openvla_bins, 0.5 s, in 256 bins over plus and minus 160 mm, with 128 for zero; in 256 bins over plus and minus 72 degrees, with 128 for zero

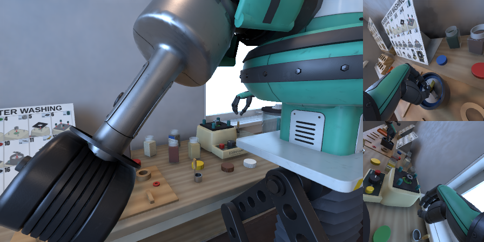R 311 -46 958, -23 94 25, -97 -24 0, 10, tips 15 35 124, 21 59 125, 4 60 125, -12 60 122, -27 62 109. L -242 141 572, 2 97 24, 98 2 -18, 4, tips 15 -32 124, 16 -56 125, 6 -45 63, -10 -43 56, -22 -42 51. Base. Camera 343, -3 -97 -24

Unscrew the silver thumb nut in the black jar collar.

128 128 128 128 128 128 26 128 128 128 128 128 128 128 128 128 128 128 128 128 128 128 128 128 128 127 95 120 0 128 128 128 128 128 128 128 128 128 128 128 128 128 128 128 128 128 128
